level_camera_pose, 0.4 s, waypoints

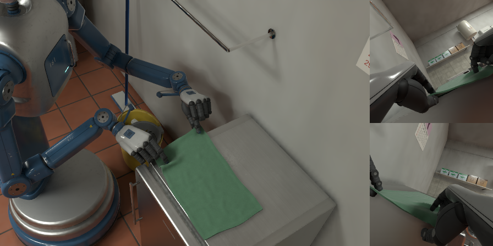R -42 1334 977, 64 72 -26, 47 -64 -61, 37, tips 21 25 177, 21 107 178, 9 61 106, -14 57 94, -30 56 85. L 114 1309 1117, 27 55 -79, -30 83 47, 0, tips 23 -53 177, 24 -73 178, 9 -64 89, -15 -61 79, -31 -59 73. Camera 2176, 3 75 66, 100 -4 0
R489834494564572474547436439037t500500500i500500500m500500500r500500500l500500500 L529827529527555421470583547000t500500500i500500500m500500500r500500500l500500500

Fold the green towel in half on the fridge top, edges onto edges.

R489835495566569470544432441021i501486498r500500499 L529827529527556421471583548000t502471489i506530486l501500500
